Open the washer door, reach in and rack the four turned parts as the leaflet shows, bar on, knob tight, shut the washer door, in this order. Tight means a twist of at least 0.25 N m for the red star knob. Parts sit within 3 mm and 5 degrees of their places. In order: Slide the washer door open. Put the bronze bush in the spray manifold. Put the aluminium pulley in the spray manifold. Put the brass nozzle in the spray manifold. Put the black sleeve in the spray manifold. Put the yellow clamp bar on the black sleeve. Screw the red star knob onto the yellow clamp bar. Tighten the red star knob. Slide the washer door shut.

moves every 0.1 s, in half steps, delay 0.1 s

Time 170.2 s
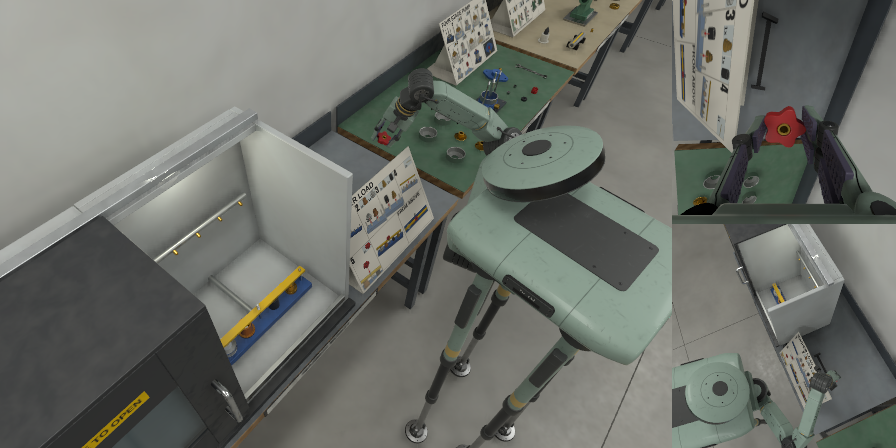C550 R538736540467592522417461540043e630734528

B465538501
B462541500
B460542500
B458543500
B457545500
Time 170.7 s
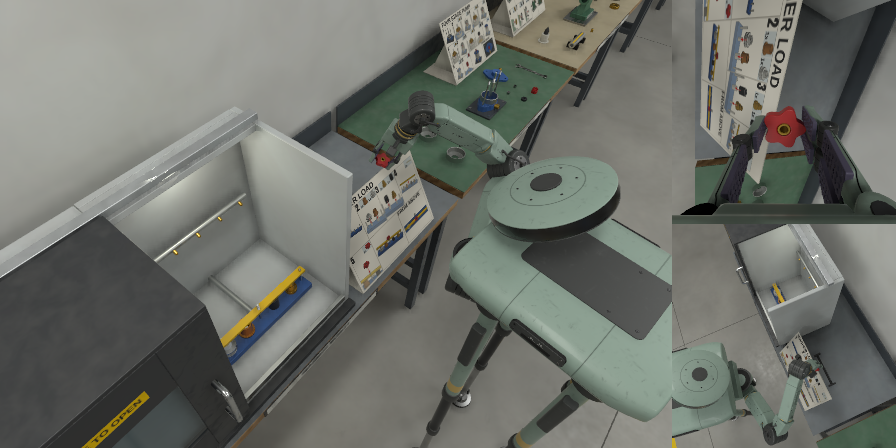C550 R535736512467592522417461540043e628734501

B457546500
B457546501
B457546501
B458545500
B459543500
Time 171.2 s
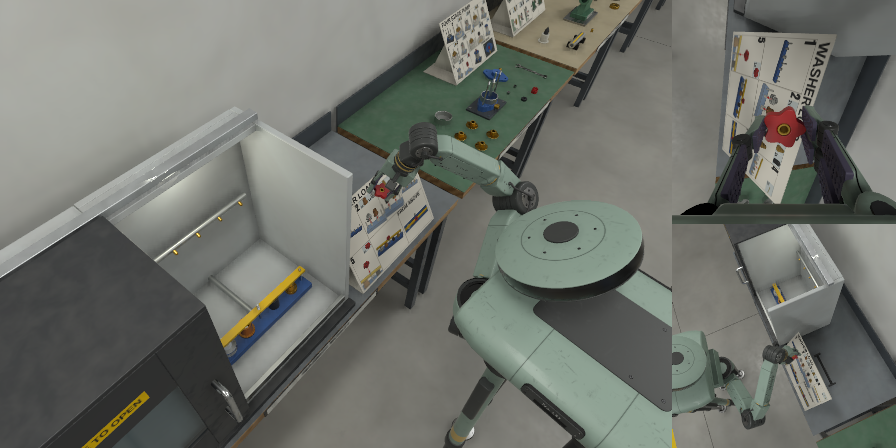C550 R532736480467592522417461540043e625734469

B460542500
B462540500
B464538500
B466536501
B469533501
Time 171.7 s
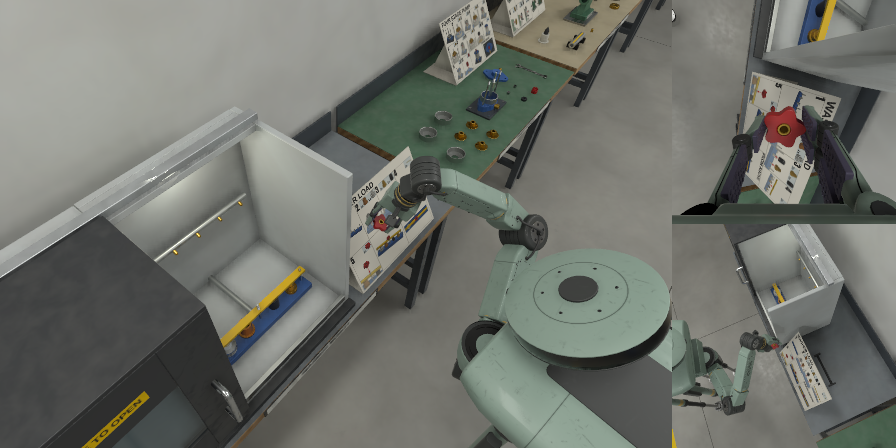C550 R530736450467592522417461540043e622734439

B473528500
B477525500
B481521500
B485517500
B489512500
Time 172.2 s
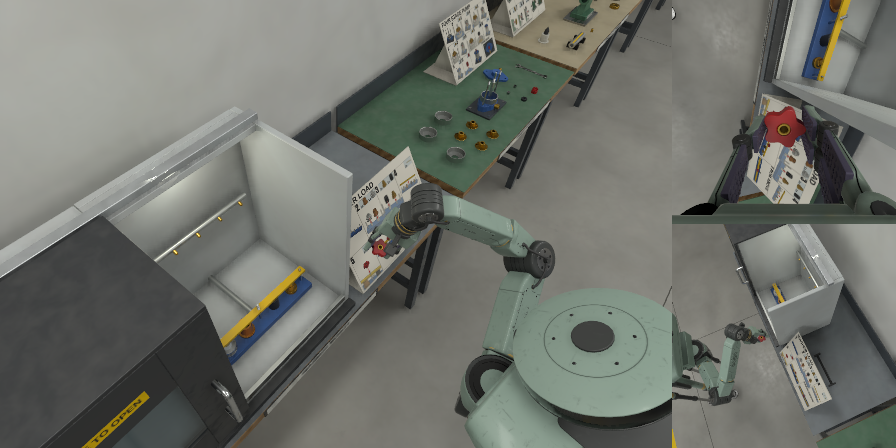C550 R528736430467592522417461540043e620734419

B492507500
R500500500
hold
hold
hold
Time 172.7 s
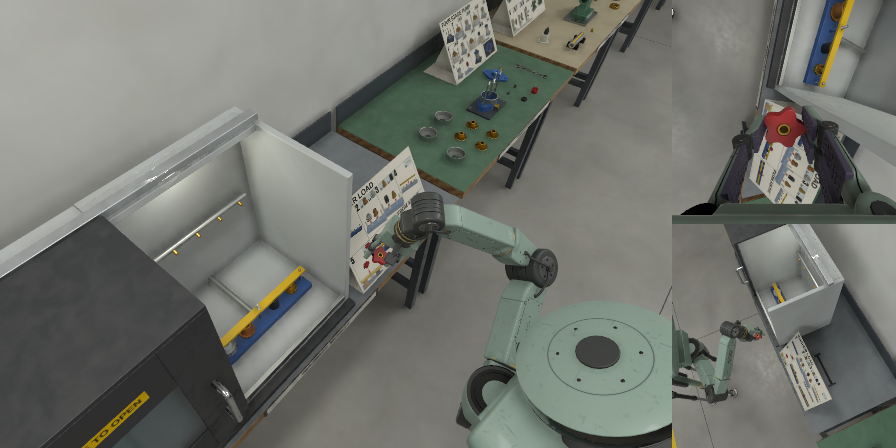C550 R528736425467592522417461540043e620734414

hold
hold
hold
R474514498502488496500
R446528496504474492500
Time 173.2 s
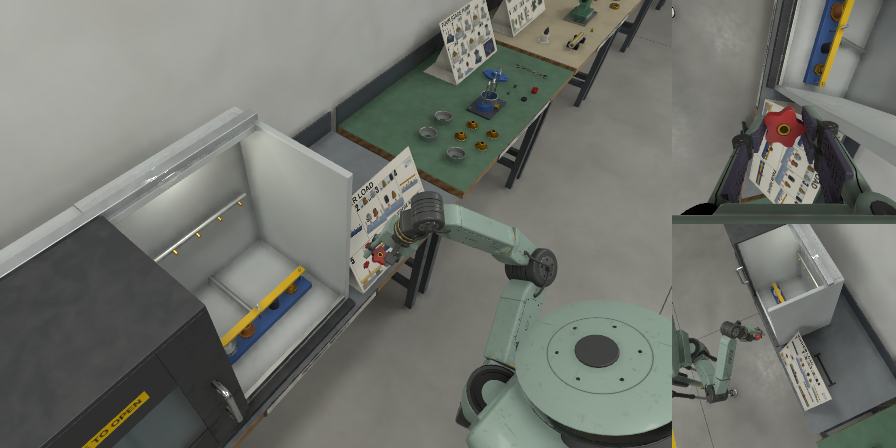C550 R527736425467592522417461539043e620734414

R419544492505462487500
R408550490506456484500
R403552489506454484500
R400554488506452484500
R401552490506454484500
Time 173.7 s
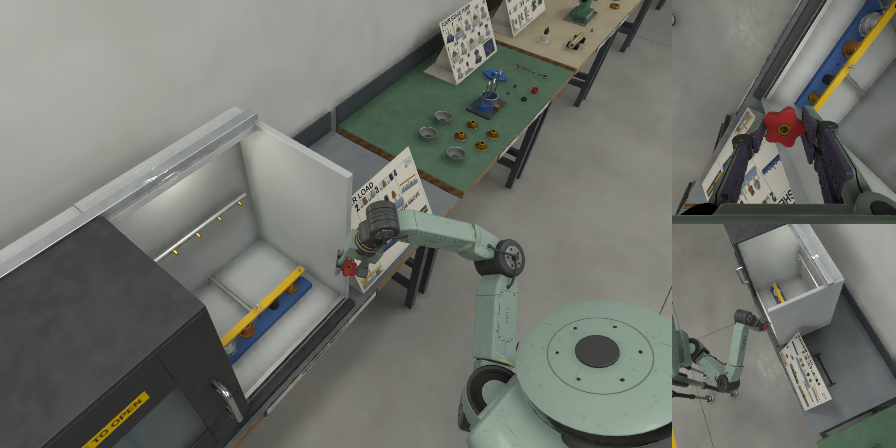C550 R505748423473595515404472505043e602735421

R398550489506452484500
R397548490504452485500
R397548490503452483500
R398546492502452484500
R397546490502452484500
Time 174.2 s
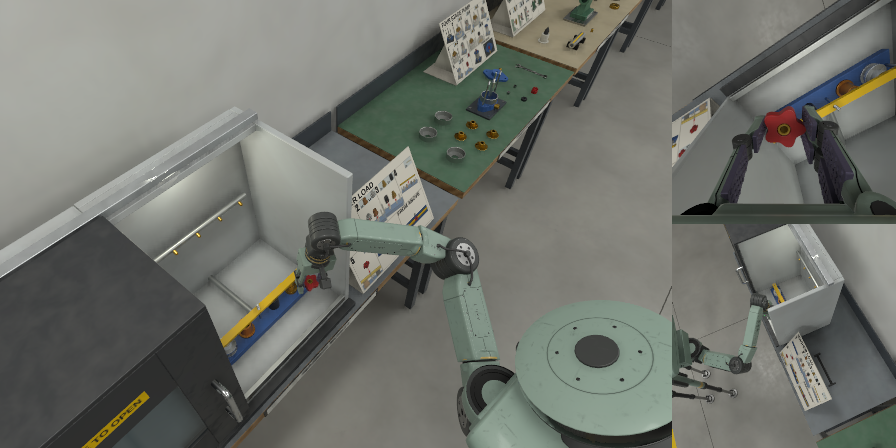C550 R479761420484598509408488463043e575737423

R398546492499452484500
R395548492499450484500
R399548494497452485500
R403550496495454486500
R426548502496468491500
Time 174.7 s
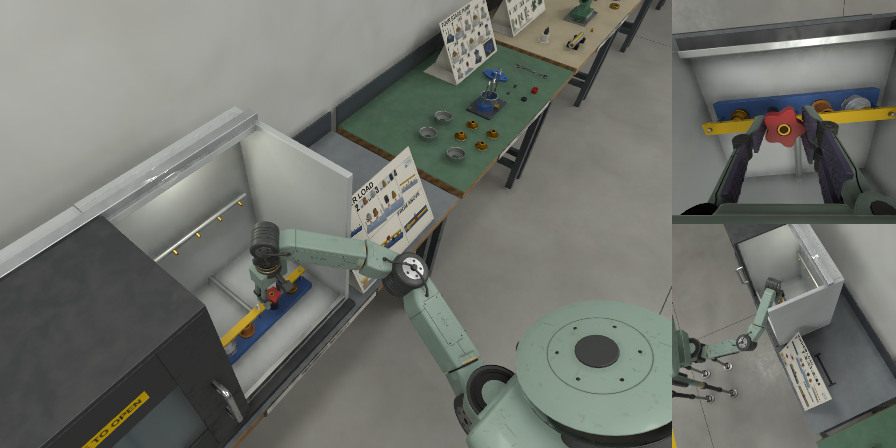C550 R453773418497600501431499427043e543742414

R450542505498480494500
R477524506501490497500
R492508503500496500500
hold
hold
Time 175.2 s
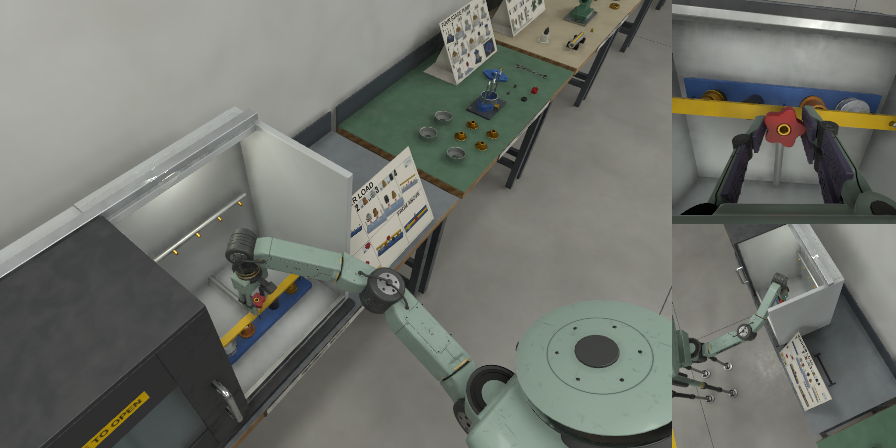C550 R444780419501600499442500419043e528746405

hold
R497506502
R495514503
R495522503
R497524502
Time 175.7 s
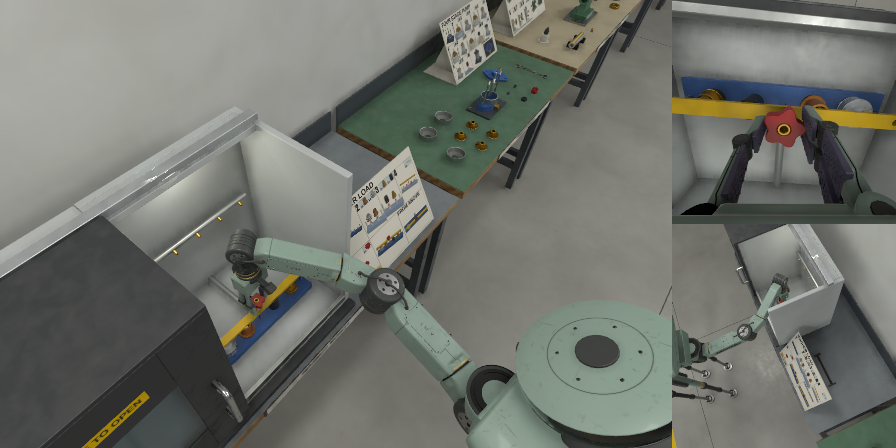C550 R443782419501600499442500419043e528746405

R500522500
R500520500
R500514500
hold
hold
